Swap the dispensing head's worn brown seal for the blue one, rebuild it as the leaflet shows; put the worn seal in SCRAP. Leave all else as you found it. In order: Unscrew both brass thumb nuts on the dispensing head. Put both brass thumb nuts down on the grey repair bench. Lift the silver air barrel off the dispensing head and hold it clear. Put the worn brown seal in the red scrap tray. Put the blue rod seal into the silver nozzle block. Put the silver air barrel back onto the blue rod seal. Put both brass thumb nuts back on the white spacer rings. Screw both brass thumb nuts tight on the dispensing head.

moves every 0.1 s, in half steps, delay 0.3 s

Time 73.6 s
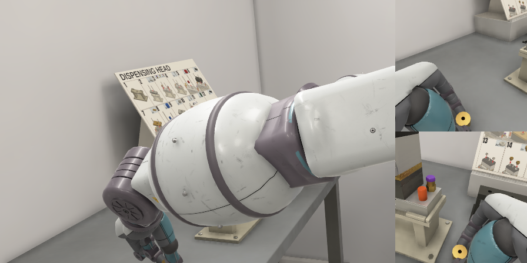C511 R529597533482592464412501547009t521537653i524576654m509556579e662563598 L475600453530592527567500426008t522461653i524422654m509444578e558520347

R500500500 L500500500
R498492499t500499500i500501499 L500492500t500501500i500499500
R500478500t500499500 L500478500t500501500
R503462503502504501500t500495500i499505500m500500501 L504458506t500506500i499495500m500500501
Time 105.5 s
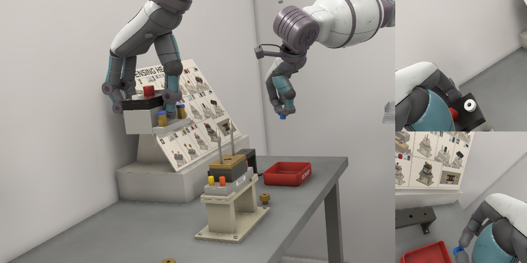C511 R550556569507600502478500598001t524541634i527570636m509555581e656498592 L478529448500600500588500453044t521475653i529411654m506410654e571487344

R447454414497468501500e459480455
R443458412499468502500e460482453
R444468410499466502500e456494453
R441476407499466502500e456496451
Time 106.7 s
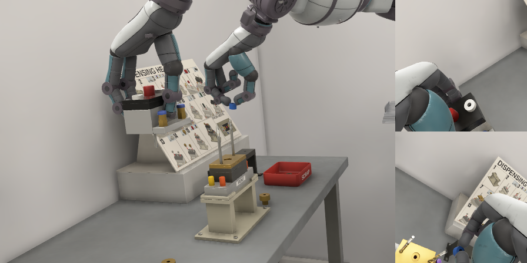C511 R514540513505600506418500558001t524541634i527570636m509555581e628493561 L478529448500600500588500453044t521475653i529411654m506410654e571487344

R502550501497500501500
R501546503
R504544501
R502534501499500502500
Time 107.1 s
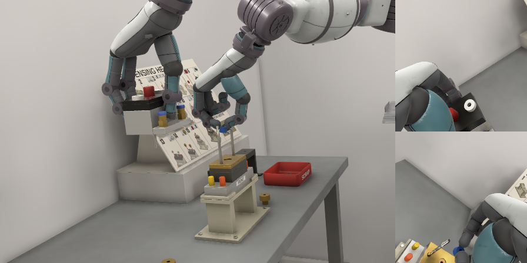C511 R508551506504600507412500547001t524541634i527570636m509555581e623499558 L478529448500600500588500453044t521475653i529411654m506410654e571488344

R500518500
R502506501
hold
hold
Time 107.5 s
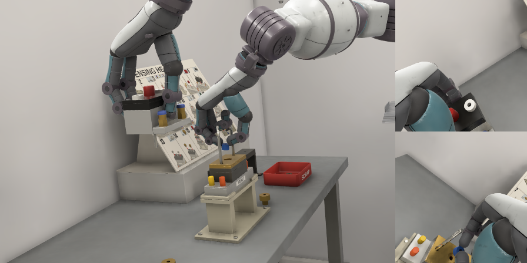C511 R508560506503600506412500547001t524541634i527570636m509555581e623504560 L478529448500600500588500453044t521475653i529411654m506410654e571487344

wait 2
R502502501
R501506503
R503510503
R503510503
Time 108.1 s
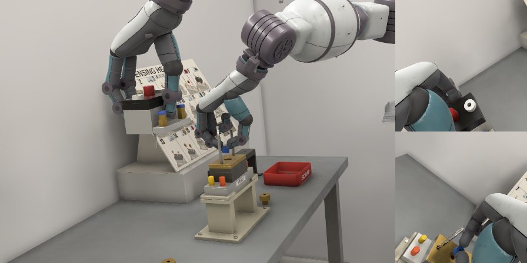C511 R508561506503600506412500547001t524541634i527570636m509555581e623505560 L478529448500600500588500453044t521475653i529411654m506410654e571487344

R503508503e502494501
R501506503e502496501
R502506501
R502508501
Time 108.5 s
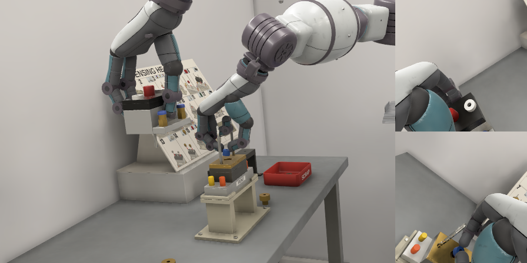C511 R508563507503600506412500547001t524541634i527570636m509555581e623506561 L478529448500600500588500453044t521475653i529411654m506410654e571487344

R502508501
R502508501
R502506501
R502498501
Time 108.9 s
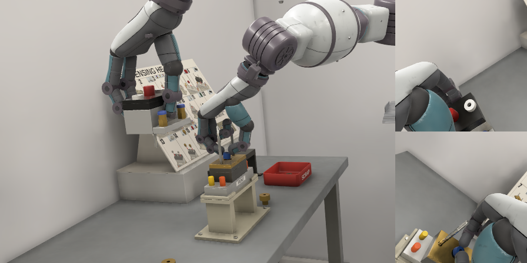C511 R508564507503600506412500547001t524541634i527570636m509555581e623506561 L478529448500600500588500453044t521475653i529411654m506410654e571488344

hold
R500498500
hold
hold
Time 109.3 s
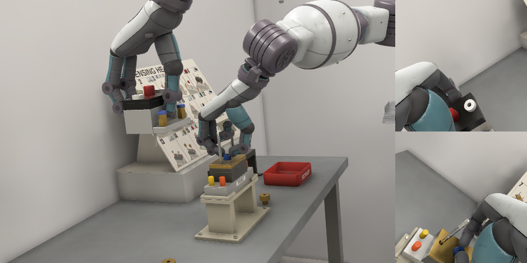C511 R509565507503600506412500547001t524541634i527570635m509555581e623506562 L478529448500600500588500453044t521475653i529411654m506410654e571487344

hold
hold
R502502501
R502504501t501505497i500497499
R502498501
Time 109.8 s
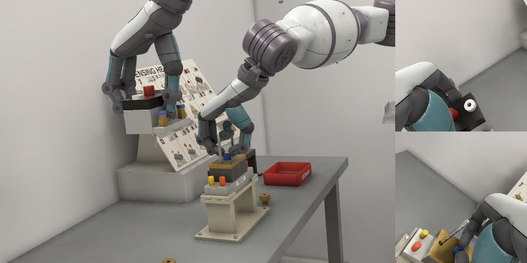C511 R508565507503600506412500547001t524541634i527570635m509555581e623506562 L478529448500600500588500453044t521475653i529411654m506410654e571487344

hold
hold
hold
hold
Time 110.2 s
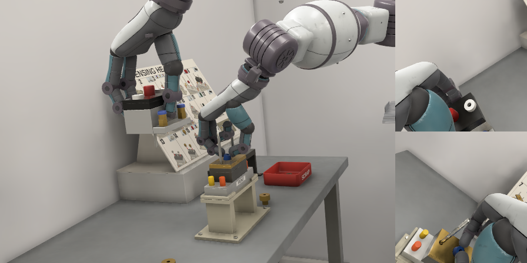C511 R509565507503600506412500547001t524541633i527570636m509555581e623506562 L478529448500600500588500453044t521475653i529411654m506410654e571487344

hold
hold
R501502498
R501506498
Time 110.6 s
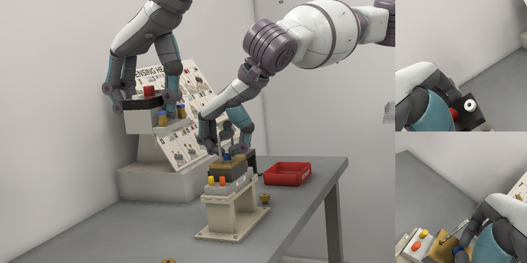C511 R508565507503600506412500547001t524541633i527570636m509555581e623506562 L478529448500600500588500453044t521475653i529411654m506410654e571487344

R502498501
R500498500
R500498500
hold
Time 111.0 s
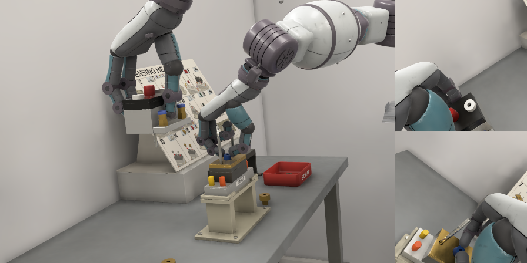C511 R509565507503600506412500547001t524541633i527570636m509555581e623507562 L478529448500600500588500453044t521475653i529411654m506410654e571487344

hold
hold
hold
hold
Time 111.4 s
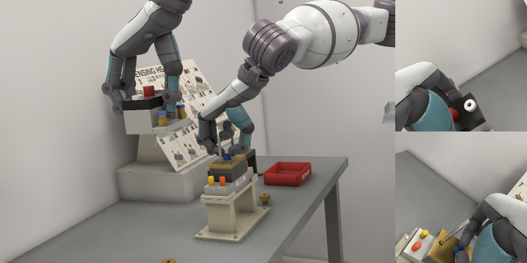C511 R508565507503600506412500547001t524541633i527570636m509555581e623507562 L478529448500600500588500453044t521475653i529411654m506410654e571488344

R504498500
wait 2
R501500498
R501504498
hold
R502504501
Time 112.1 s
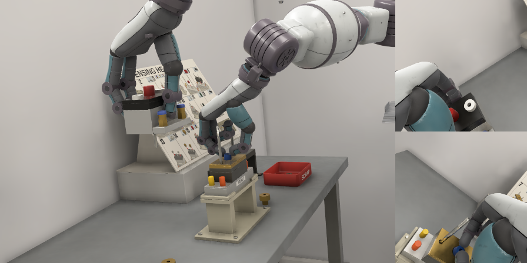C511 R509565507503600506412500547001t524541633i527570636m509555581e623507562 L478529448500600500588500453044t521475653i529411654m506410654e571487344

R502498501
hold
hold
hold
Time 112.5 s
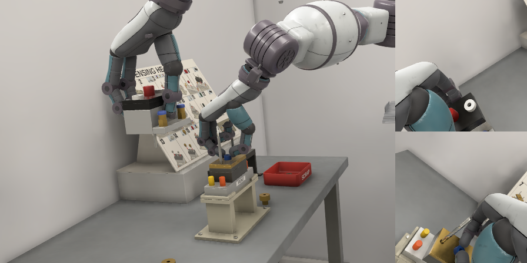C511 R509566507503600506412500547001t524542633i527570636m509555581e623507562 L478529448500600500588500453044t521475653i529411654m506410654e571487344

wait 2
Rt500502500i500497499
Rt500501500i500499500
Rt500499500i500501500
hold
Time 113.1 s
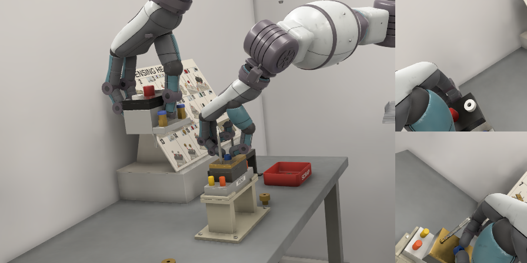C511 R509566507503600506412500547001t524542633i527570636m509555581e623507562 L478529448500600500588500453044t521475653i529411654m506410654e571487344

Rt500499500i500502500
Rt500498500
Rt500496500i499506500m500499505
Rt500493500i499509499m500500507
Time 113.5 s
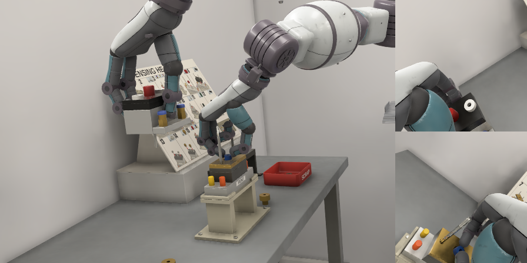C511 R509566507503600506412500547002t524541633i527571636m509555581e623507562 L478529448500600500588500453044t521475653i529411654m506410654e571487344

Rt500495500m500500508
Rt500499500m500500507
Rt500499500i500502500
Ri500502500m500500503
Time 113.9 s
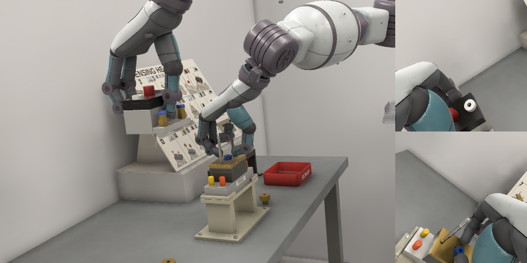C511 R509566507503600506412500547011t524535633i526579635m509554586e623507562 L478529448500600500588500453044t521475653i529411654m506410654e571487344

R502496501t500499500
R502484501
R500472500
R500466500
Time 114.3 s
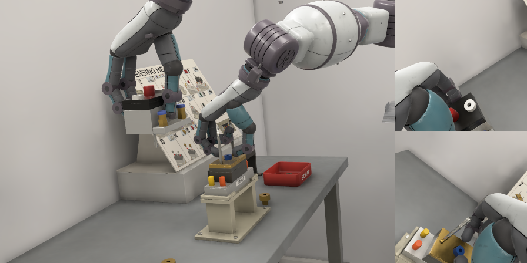C511 R509566507503600506412500547014t524534633i526582635m509554592e623507562 L478529448500600500588500453044t521475653i529411654m506410654e571487344

R501472498
R503484499
hold
hold
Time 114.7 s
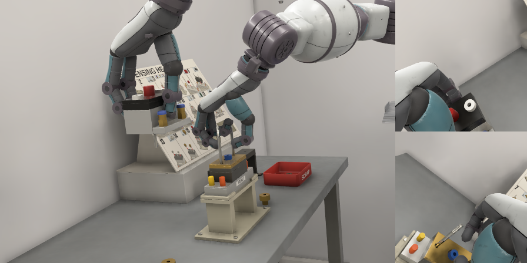C511 R509560507503600506412500547014t524534633i526583635m509554592e623505562 L478529448500600500588500453044t521475653i529411654m506410654e571487344

R500484500 L508494514
R500468500 L517490528
R502448501e502470490 L529486547
R504440501e505466491 L537484561
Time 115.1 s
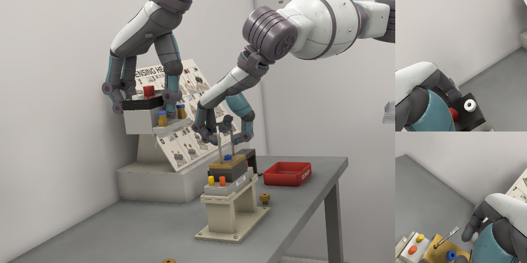C511 R509559507503600506412500547014t524534633i526583635m509554592e624504561 L478529448500600500588500453044t521475653i529411654m506410654e571488344

R507442509497500501500e510472502 L540484569
R513458522495500502500 L540484569
R528476551486500508500 L538484570
R543494578479500511500 L538484570
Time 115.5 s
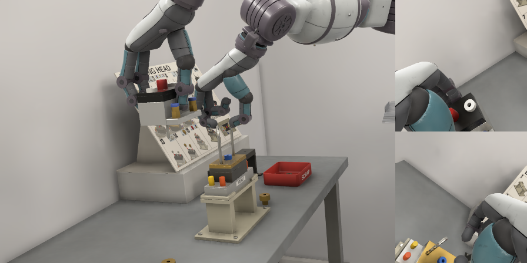C511 R509548507503600506412500547014t524534633i526583635m509554592e624499560 L484527458500600500588500453044t521475653i529411654m506410654e570482348

R553508597474500513500e583536613 L540484571
R556516600474500513500 L541484571
R558520597472500513500 L540488569
R558526595472500513500e604564599 L538490568e498478529
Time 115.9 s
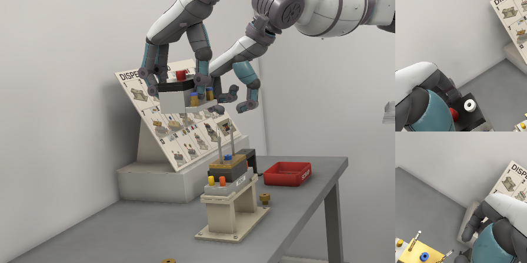C511 R515544518497600495412499547014t524534633i526583635m509554592e633500572 L492525473500600500588500453044t521475653i529411654m506410654e570474357

R554530593474500513500e606564587 L537494567e496468550
R548530587474500513500e599562572 L537498567e501460554
R539524566479500509500 L538502570e502462556
R526514544487500506500 L537510565
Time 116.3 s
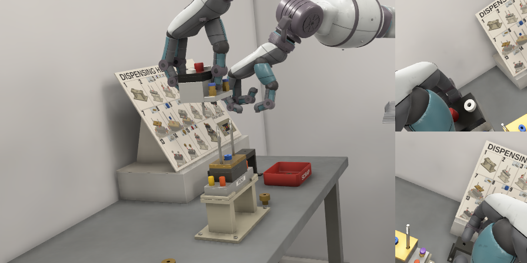C511 R526549538487596477412499547014t524534633i526583635m509554593e653511594 L500524488500600501588501453044t521475653i529411654m506410654e569468366

R511506517 L528520549
R503500503497500501500 L518528532
L507534515
R500500500 L502536505
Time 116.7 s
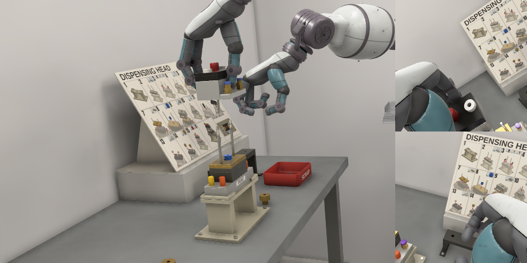C511 R533553550481592465412500547014t524534633i526583635m509554593e670521606 L508526502500600500588500453044t521475653i529411654m506410654e569460378

L502534501
L503526499
L503512499
hold
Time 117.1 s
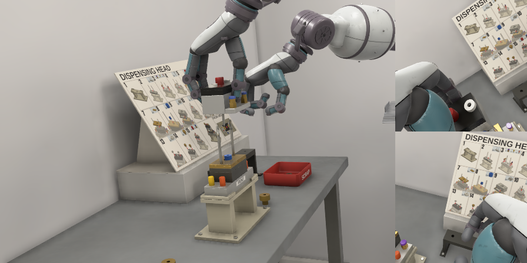C511 R533553550481591464412500547014t524534633i526583635m509554593e671522606 L509534505500600500588500453044t521475653i529411654m506410654e567460383

hold
hold
L500494500
hold
hold
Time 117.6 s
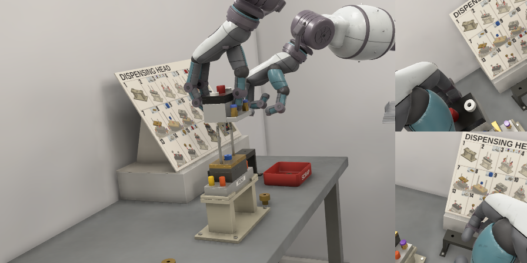C511 R533553550481591464412500547014t524534633i526583635m509554593e671522606 L509538505500600500588500453044t521475653i529411654m506410654e566461383

hold
L503500499
L502504501
L502508501
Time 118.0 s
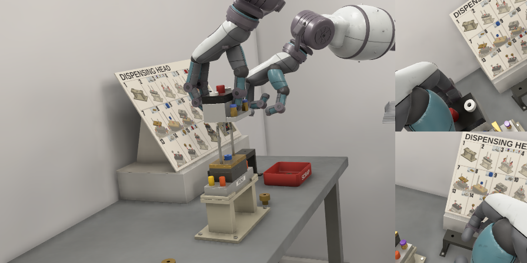C511 R533553550481591464412500547014t524534633i526583635m509554593e671522606 L509537505500600500588500453044t521475653i529411654m506410654e566461383

L500506500
L501508498
L501506498
L503508499
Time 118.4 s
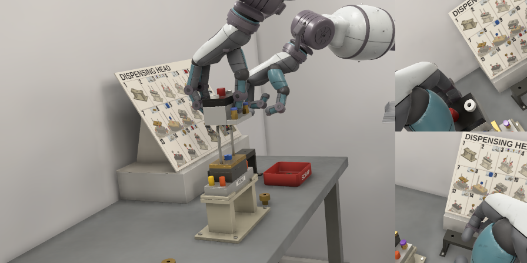C511 R533553550481591464412500547014t524534633i526583635m509554593e671522606 L509539505500600500588500453044t521475653i529411654m506410654e566461383

L502506501
L502508501
L500506500
L501506498
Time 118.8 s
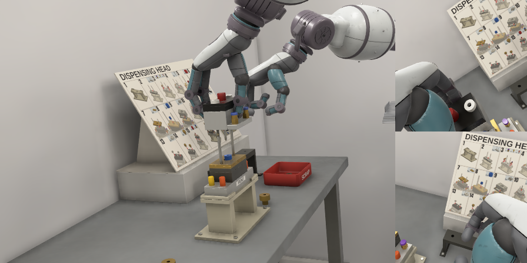C511 R533553550481591464412500547014t524534633i526583635m509554593e671522606 L509542505500600500588500453044t521475653i529411654m506410654e565462384

L501504498
L500502500
L499498502
L500496500
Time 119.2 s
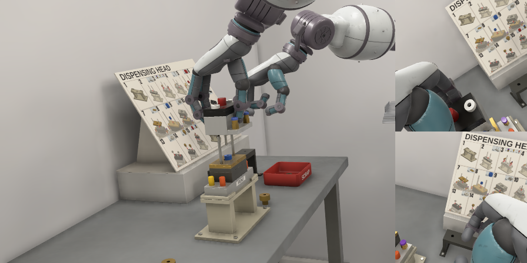C511 R533553550481591464412500547014t524534633i526583635m509554593e671522606 L509544505500600500588500453044t521475653i529411654m506410654e565463384

hold
L503496497
L505496498
L504496501
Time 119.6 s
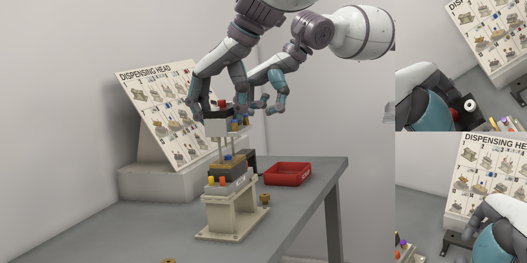C511 R533553550481591464412500547014t524534633i526583635m509554593e671522606 L509545505500600500588500453044t521475653i529411654m506410654e564463384

hold
L501496503
L498496499
hold
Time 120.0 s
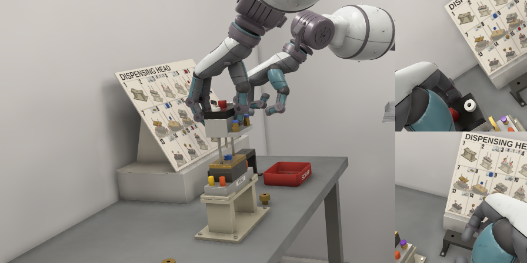C511 R533553550481591464412500547014t524534633i526583635m509554593e671522606 L509545505500600500588500453044t521475653i529411654m506410654e564463384

L501498498
L501500498
L501504498
L503506499
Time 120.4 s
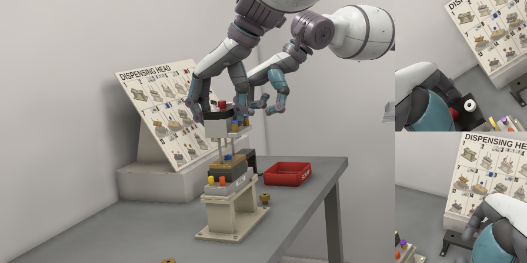C511 R533553550481591464412500547014t524534633i526583635m509554593e671522606 L509546505500600500588500453044t521475653i529411654m506410654e564463384

L503506499
L500506500
L500506500
L502506501
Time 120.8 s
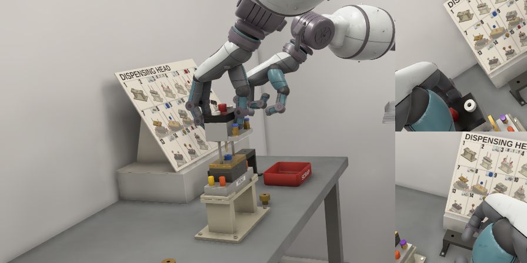C511 R533553550481591464412500547014t524534633i526583635m509554593e671522606 L509548505500600500588500453044t521475653i529411654m506410654e564463384

L503506499
L503506499
L502506501
L502506501
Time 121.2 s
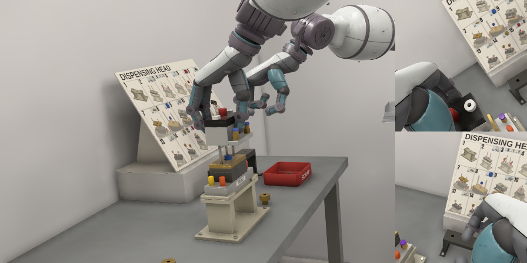C511 R533553550481591464412500547014t524534633i526583635m509554593e671522606 L509550505500600500588500453044t521475653i529411654m506410654e563464385

L500506500
L500506500
L500506500
L503506499
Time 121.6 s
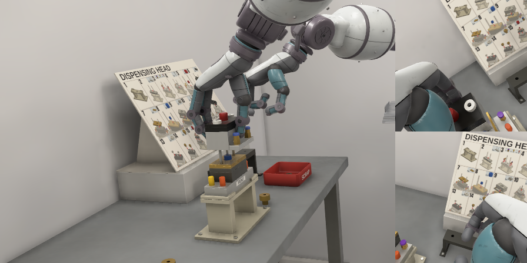C511 R533553550481591464412500547014t524534633i526583635m509554593e671522606 L509552505500600500588500453044t521475653i529411654m506410654e563465385

L503506499
L502506501
L500506500
L500506500
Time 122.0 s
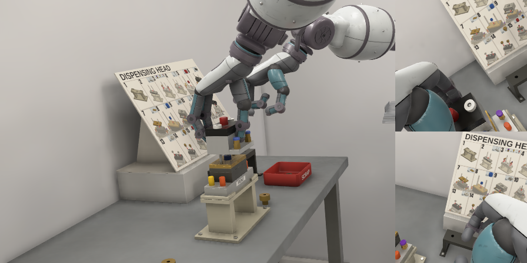C511 R533553550481591464412500547014t524534633i526583635m509554593e671522606 L509555505500600500588500453044t521475653i529411654m506410654e562465385

L501506498
L502506501
L502506501
L502506501
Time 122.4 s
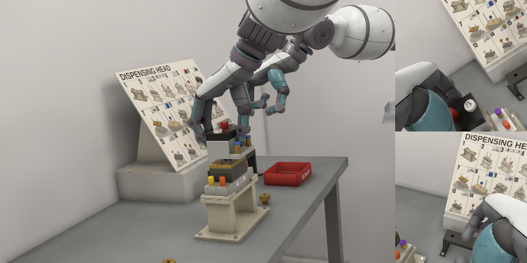C511 R533553550481591464412500547014t524534633i526583635m509554593e671522606 L509557505500600500588500453044t521475653i529411654m506410654e562466386

L500506500
L500506500
L502506501
hold
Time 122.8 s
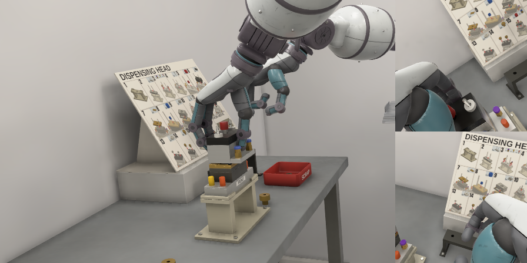C511 R533553550481591464412500547014t524534633i526583635m509554593e671522606 L509559505500600500588500453044t521475653i529411654m506410654e561466386

Lt503474494i500516497m501510497
hold
hold
L500496500
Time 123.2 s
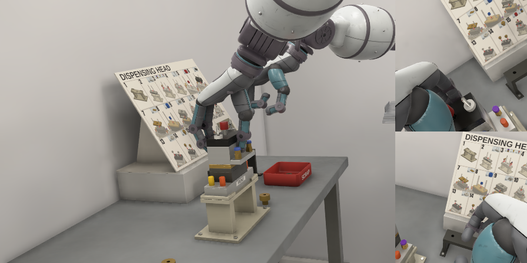C511 R533553550481591464412500547014t524534633i526583635m509554593e671522606 L509560505500600500588500453044t521475653i529411654m506410654e561467387

hold
hold
hold
L500496500
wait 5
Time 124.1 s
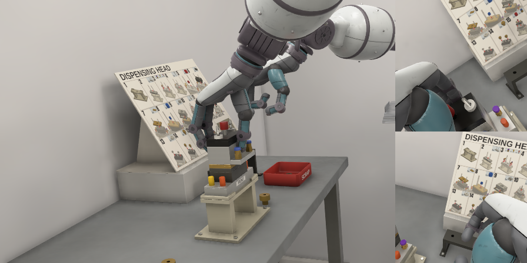C511 R533553550481591464412500547014t524534633i526583635m509554593e671522606 L509560505500600500588500453044t522475653i530411655m506410654e561467387

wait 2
L500500500t502479495i500513497m500508497
L502504501t501492499i500505499m500503499
L503508499t500501500i500499500m500499500
hold
